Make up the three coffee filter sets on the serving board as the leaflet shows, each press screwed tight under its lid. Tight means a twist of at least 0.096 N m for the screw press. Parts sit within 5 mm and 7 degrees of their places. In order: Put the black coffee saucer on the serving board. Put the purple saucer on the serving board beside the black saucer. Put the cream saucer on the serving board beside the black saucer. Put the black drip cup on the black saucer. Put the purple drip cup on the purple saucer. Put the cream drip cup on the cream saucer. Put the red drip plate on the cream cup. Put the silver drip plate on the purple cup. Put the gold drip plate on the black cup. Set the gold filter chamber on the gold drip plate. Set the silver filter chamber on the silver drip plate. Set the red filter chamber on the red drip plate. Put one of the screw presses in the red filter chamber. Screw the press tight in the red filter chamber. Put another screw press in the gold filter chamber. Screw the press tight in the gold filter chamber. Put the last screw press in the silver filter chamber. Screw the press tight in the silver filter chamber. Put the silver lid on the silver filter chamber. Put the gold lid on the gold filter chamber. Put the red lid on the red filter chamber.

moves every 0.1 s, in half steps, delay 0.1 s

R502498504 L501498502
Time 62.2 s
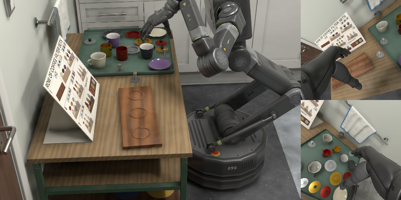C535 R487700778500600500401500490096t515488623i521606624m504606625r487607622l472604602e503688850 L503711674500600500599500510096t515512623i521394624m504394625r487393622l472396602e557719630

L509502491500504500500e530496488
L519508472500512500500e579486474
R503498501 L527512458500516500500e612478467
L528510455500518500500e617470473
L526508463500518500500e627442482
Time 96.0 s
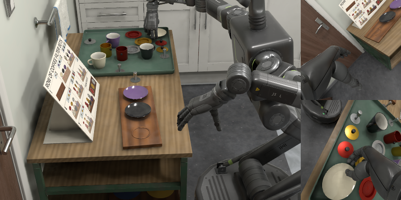C535 R501773806506593537486538409019t515530624i524564625m507564625r490540566l479539560e563711772 L536719529500600500597500476096t515512623i521394624m504394625r487393622l472396602e633689510

R503502510t500502500i500498500m500497500
R503500510t500504500i500496500m500495500
Rt500504500
R498498501t500504500i500496500m500495500
Rt500504500i500496500m500495500
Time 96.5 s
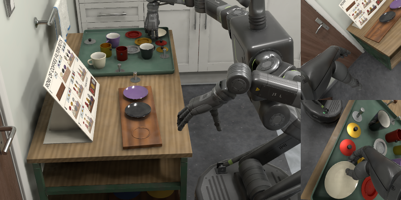C535 R502774808506593537486538408010t515534624i524560625m507559625r490540566l479539560e561711772 L536719529500600500597500476096t515512623i521394624m504394625r487393622l472396602e633689510

Rt500504500i500496500m500495500
Rt500504500i500495500
Rt500504500i500495500m500500499
Rt500501500i500498500m499498499
Rt501511496i499496498m499494497r500500499l500500499
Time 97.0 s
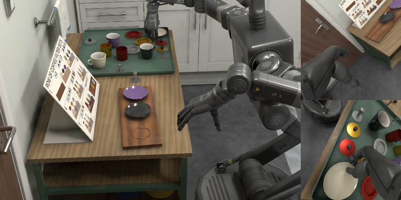C535 R501774808506593537486538409004t515537625i524556626m507556625r490540566l479539560e561711772 L536719529500600500597500476096t515512623i521394624m504394625r487393622l472396602e633689510

Rt502521491i497491496m499488495r500500497l500500497
Rt504528487i497487494m499486493
R501494497504500500500r500500497l501500497
R500486496515500499500m498486493r500500497l501501497
R499476494525500496500t503525488r500500497
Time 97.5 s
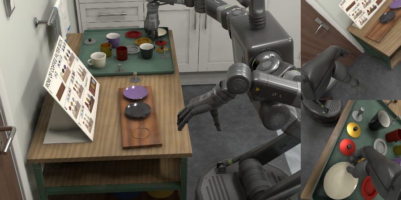C535 R501773808506592539486540409000t515540624i524554625m506554625r490540563l479539556e563711772 L536719529500600500597500476096t515512623i521394624m504394625r487393622l472396602e633689510

R500468491533500494500r500500497l500500498
R497462490539500493500r500500497l500500498
R500458491542500493500
R496448480536506494500t503526488m503491495r500501498l500501498
R494436460523516497500
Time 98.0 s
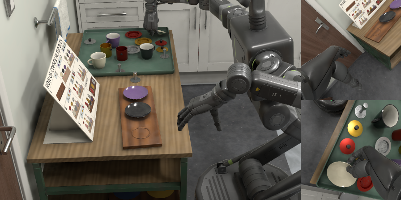C535 R501765807510576564488565425000t515540624i524553624m502549623r491540559l479540553e569708774 L536719529500600500597500476096t515512623i521394624m504394625r487393622l472396602e633689510

R487430430512526498500
R483436405504532498500t502527487i497488495m502492496r499501499l500501499
R482448387502534499500
R483460380500536500500e469490489
R486468376500536500500t501527487m501492496r500501499e464486488
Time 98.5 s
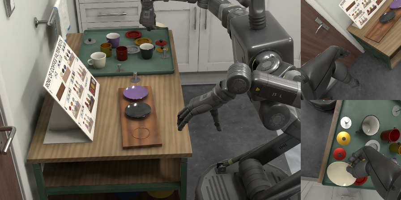C535 R498750785528571565471571435000t515540624i524553624m504550624r490541557l478541551e564707773 L536719529500600500597500476096t515512623i521394624m504394625r487393622l472396602e633689510

R486474376499536498500e459490483
R487480378499536498500
R484482377500536500500
R487484378500536500500
R489484379500536500500
